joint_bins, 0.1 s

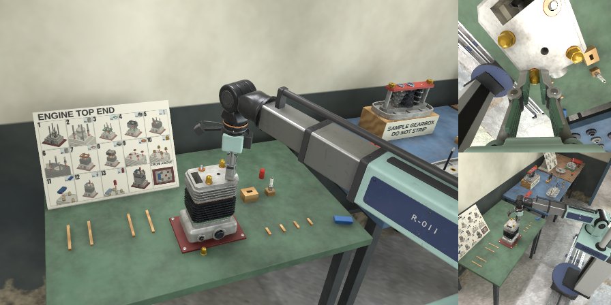R joints -20 92 110 110 0 -92 -40, 688 236 228, 0 0 -100, 86 -50 0, 14. Torso joints 698. Base. Camera -109 606 850, 77 -35 -54, -36 -93 8

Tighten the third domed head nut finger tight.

128 128 128 128 128 128 172 19 128 128 128 128
